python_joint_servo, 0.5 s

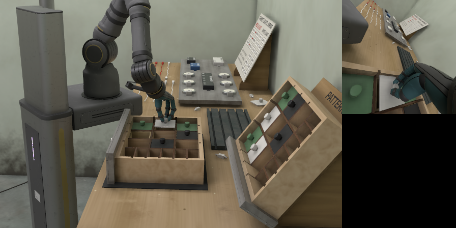R joints 54 25 -43 131 62 67 -150, 147 -268 87, 5 3 -100, 99 16 6, 9, tips 12 27 104, 17 48 106, 3 48 105. Torso joints 579. Base. Camera -740 -1425 593, 59 74 -32, 79 -62 1
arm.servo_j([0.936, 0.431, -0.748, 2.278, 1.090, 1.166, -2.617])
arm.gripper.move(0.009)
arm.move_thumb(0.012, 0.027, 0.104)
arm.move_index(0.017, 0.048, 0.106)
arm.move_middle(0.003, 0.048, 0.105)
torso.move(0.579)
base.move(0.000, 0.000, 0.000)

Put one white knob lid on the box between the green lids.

arm.servo_j([0.948, 0.459, -0.731, 2.279, 1.117, 1.159, -2.644])
arm.gripper.move(0.000)
arm.move_thumb(0.014, 0.046, 0.096)
arm.move_index(0.017, 0.034, 0.100)
arm.move_middle(0.003, 0.042, 0.102)
